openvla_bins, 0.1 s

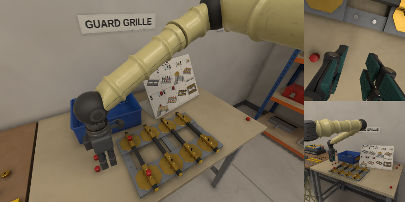R -159 206 497, -1 81 58, 45 52 -72, 32. Base. Camera 555, 1 -81 -58

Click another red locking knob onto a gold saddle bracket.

119 132 132 128 128 128 74 128 128 128
